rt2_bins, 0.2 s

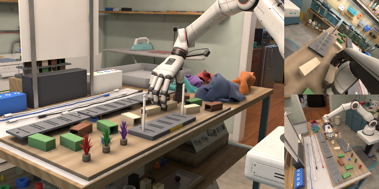R 630 -151 896, 0 0 -100, 3 100 0, 90, tips 21 11 177, 30 122 178, 6 122 178, -18 123 173, -39 125 155. Base. Camera -74 975 1233, 59 -78 -23, -79 -61 3

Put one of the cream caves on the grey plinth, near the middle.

0 128 128 128 128 128 128 91 128 130 128 128 127 128 128 125 128 128 126 128 128 125 128 128 128 128
